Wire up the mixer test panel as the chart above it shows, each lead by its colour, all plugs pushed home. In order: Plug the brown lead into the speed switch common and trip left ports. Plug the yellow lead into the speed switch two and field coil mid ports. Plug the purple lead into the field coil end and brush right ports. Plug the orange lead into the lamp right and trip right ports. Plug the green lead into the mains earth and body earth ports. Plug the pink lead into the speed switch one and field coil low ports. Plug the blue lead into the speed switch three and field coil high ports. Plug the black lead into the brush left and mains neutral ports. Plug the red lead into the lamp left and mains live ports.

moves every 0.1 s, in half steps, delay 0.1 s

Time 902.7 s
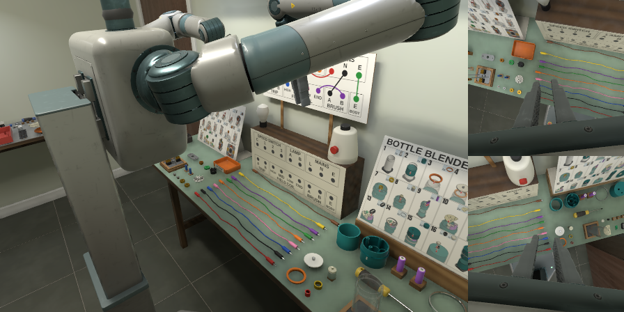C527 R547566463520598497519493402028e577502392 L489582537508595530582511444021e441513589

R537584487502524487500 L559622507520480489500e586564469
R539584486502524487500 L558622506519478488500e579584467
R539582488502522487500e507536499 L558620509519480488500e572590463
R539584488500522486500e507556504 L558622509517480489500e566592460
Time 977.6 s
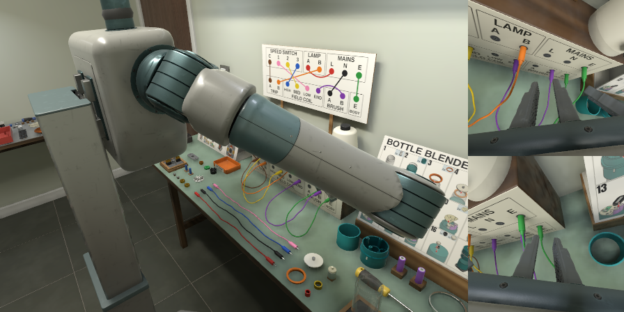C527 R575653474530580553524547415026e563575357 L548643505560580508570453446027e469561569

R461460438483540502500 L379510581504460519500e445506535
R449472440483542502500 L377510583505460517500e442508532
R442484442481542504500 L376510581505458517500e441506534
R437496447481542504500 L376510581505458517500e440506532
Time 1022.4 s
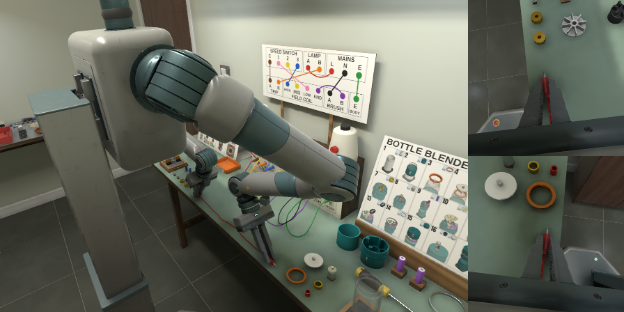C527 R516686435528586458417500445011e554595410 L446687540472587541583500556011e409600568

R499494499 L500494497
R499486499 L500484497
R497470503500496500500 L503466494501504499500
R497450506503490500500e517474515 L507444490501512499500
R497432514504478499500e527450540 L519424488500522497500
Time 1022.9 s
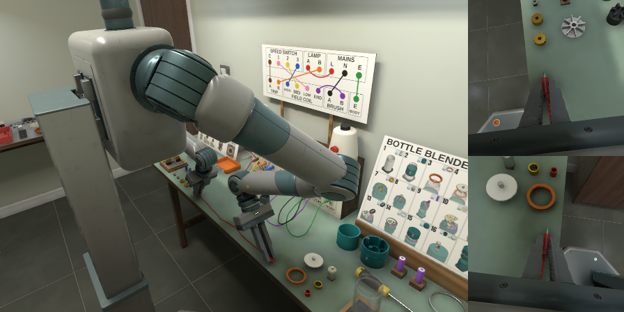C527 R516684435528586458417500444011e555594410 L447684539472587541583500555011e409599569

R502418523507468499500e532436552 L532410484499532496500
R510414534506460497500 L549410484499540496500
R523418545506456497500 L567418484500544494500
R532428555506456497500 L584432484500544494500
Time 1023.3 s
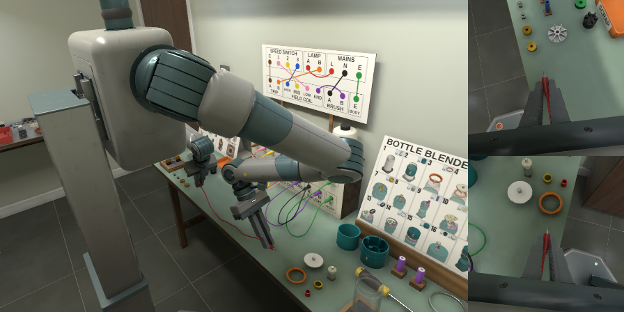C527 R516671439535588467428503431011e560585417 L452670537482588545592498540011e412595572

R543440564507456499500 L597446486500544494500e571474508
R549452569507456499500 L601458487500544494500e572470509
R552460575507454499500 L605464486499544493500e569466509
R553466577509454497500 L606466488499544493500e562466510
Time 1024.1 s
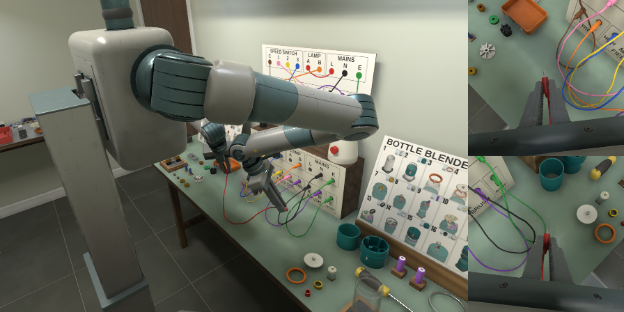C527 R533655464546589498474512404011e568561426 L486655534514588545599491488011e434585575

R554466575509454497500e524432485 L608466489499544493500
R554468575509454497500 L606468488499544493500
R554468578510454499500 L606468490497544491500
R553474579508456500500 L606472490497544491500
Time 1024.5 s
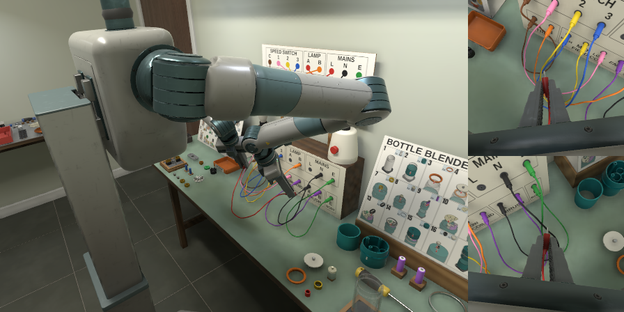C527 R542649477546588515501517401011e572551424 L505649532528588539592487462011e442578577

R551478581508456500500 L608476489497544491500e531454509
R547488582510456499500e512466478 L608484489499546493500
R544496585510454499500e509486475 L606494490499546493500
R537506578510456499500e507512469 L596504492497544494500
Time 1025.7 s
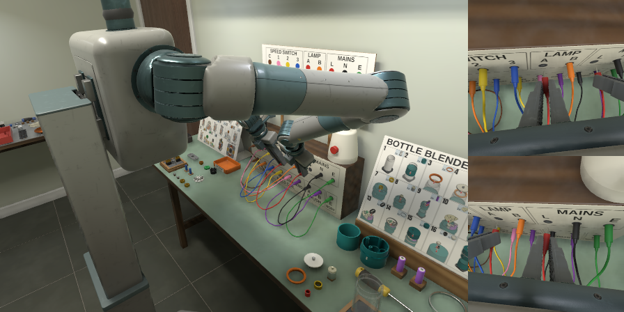C527 R559648507529584546555526420011e576547413 L543649529551585513555479419011e451566578

hold
hold
R496500498 L496498498
R494500497
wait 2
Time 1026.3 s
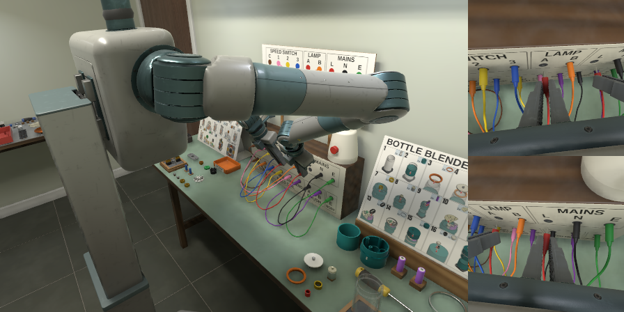C527 R558649507528584547555526420011e576547414 L543648529551585513555479419011e451566578

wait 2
R503498500 L501500501
R506498503 L506500503
R510498505 L507500504
R510496507 L510498505
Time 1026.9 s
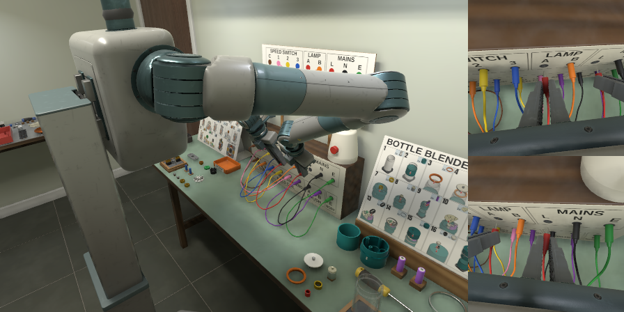C527 R559649507528584546555526420011e576547413 L543649530551585513555479419011e451566578

R511496506 L510498505
R511496506 L511496506
R511498506 L510498507
R510498507 L510498507
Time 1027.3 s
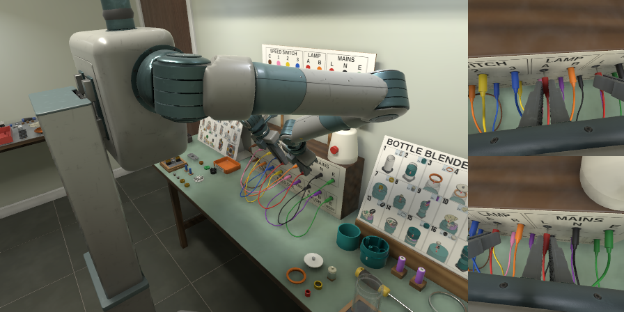C527 R561648509528584546555526420011e576547414 L545649531551585513555479419011e452565578

R510498507 L510498507
R514498506 L511498509
R515498508 L512498510501500499500
R517498509 L512498510
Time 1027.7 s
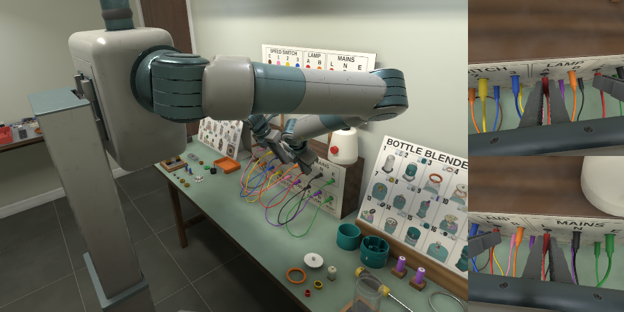C527 R562648510528584546555526420011e576546415 L547649532551585513555479419011e453565578

R517498509501502499500 L515498510
R518498510 L517498512
R522498512 L519498515
R521498511 L518498513
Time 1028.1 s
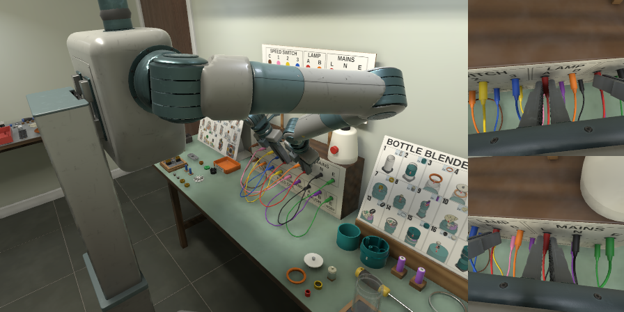C527 R563648511527584546554526420011e576546415 L548649533551585513555479419011e453565578

hold
R514498506 L511498509
R511498503 L508498506
R506498500e498500504 L504498504
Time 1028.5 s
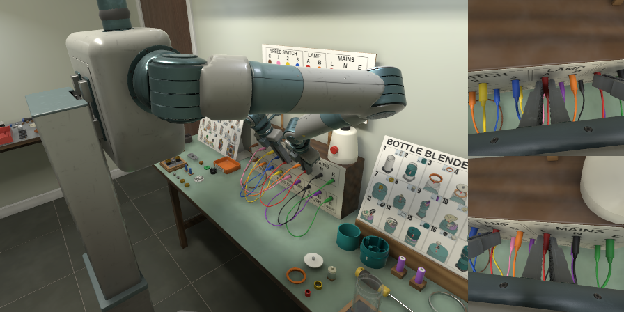C527 R564648511527584546554526420011e576545415 L548649533550585512555479419011e454564578

R501498499 L500498500
R499498496 L496498498
R499498496
hold
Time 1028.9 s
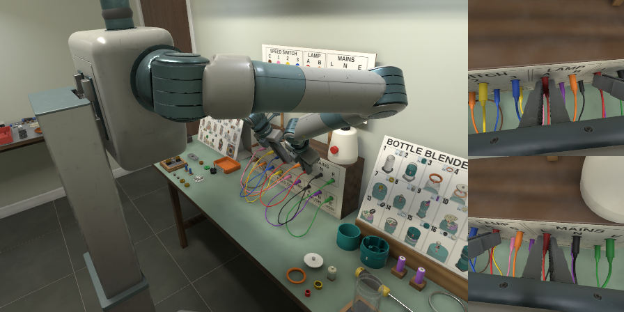C527 R564648511528584547554526420011e576545416 L548649533551585513555479419011e453565578

hold
R499498496500500500516 L496498498500500500516
hold
L497498497
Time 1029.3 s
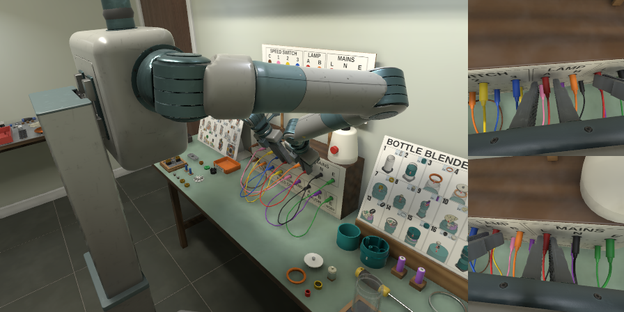C527 R564649511528584547555526420025e576546415 L548649533552585513555479419027e453565578

hold
R497492494 L497492497
R493482490 L489482497
R487464471 L470464498e488480514
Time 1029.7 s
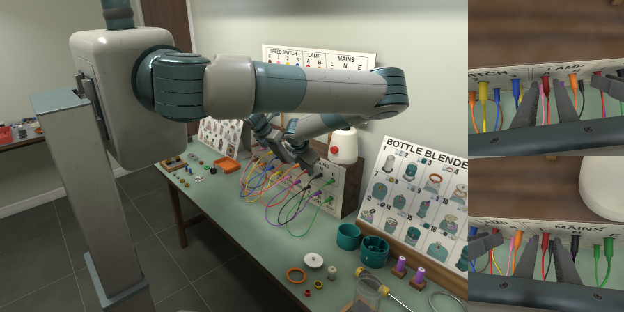C527 R563648510528584547554526420027e576545415 L548648533552585513555479419027e452565578

R480446444 L442446502e467468529
R478436416 L415434509e444462539
R482436396 L398436520e422460546
R486450398e512486398 L402448524e424464539
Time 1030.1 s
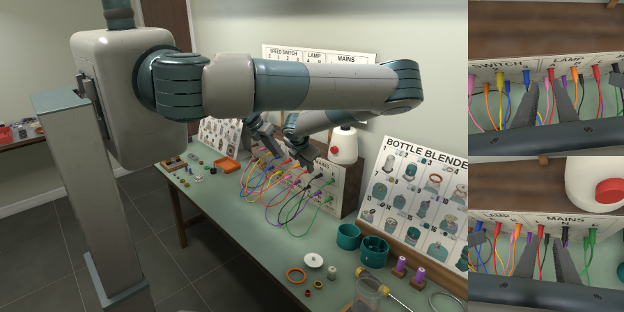C527 R561639500528584547555526420027e578540407 L538639534552585513555479419027e447561582

R493466419e504506411 L423466520
R496482449 L451482516
R499492476 L477492508
hold
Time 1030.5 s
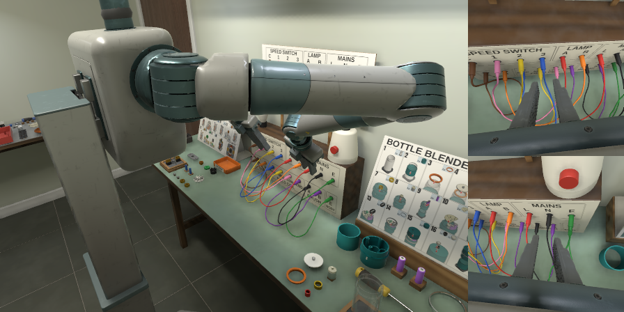C527 R560633487528584547554526420027e580539391 L525633537552584513555479419027e435556588

hold
hold
hold
hold
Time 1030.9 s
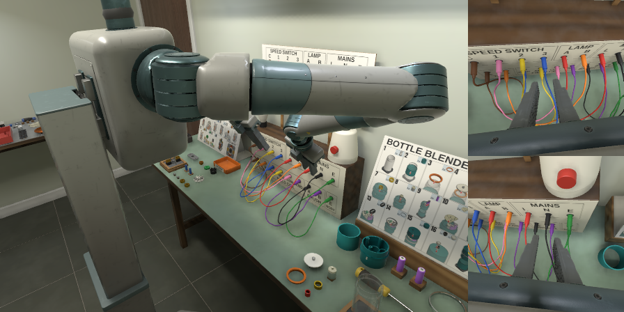C527 R560633487528584547554526420027e580539390 L525634538552585513555479419027e434555589

hold
hold
hold
R499498499
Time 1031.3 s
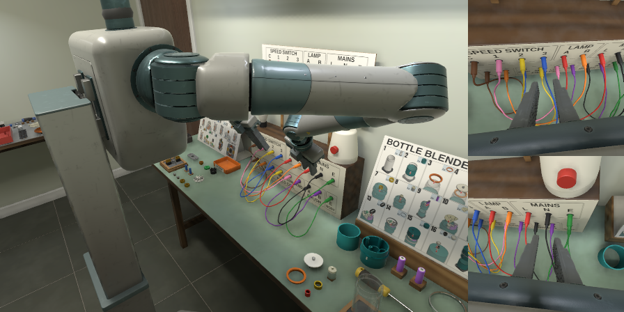C527 R560633487528584547554526420027e580539390 L525633538552585513555479419027e434555589

hold
hold
hold
hold
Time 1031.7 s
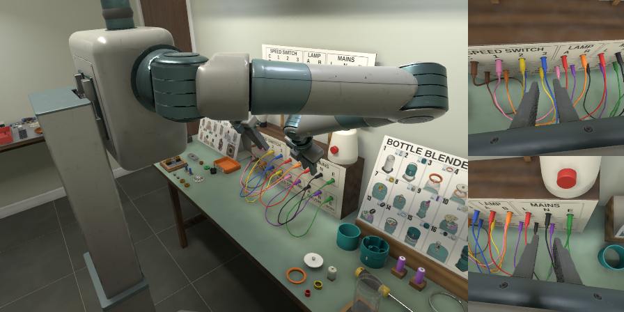C527 R560633487528584547554526420027e580539390 L525633538552585513555479419027e434555589

done
